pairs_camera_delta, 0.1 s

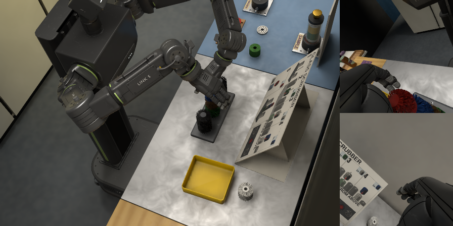R 126 -51 1340, 13 52 84, 90 30 -32, 81, tips 13 -10 103, 18 89 104, 3 90 105, -11 90 102, -24 88 86. L 145 -105 1623, 13 52 84, 82 -53 20, 53, tips 13 -7 105, 20 -72 106, 5 -72 105, -8 -34 55, -18 -33 50. Base. Camera 1555, -13 -52 -84

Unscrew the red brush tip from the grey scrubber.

R: position x=+0 y=+0 z=+0 | L: position x=+0 y=+0 z=+0 rotation rx=+0.2 ry=+0.3 rz=+0.2 grip=-1 thumb thumb_x=+0 thumb_y=-2 thumb_z=+0 index index_x=+0 index_y=+1 index_z=+0 middle middle_x=+0 middle_y=+2 middle_z=+0 ring ring_x=+0 ring_y=+0 ring_z=-1 little little_x=+0 little_y=+0 little_z=+0 | base forward=+0 left=+0 turn_left=+0.0
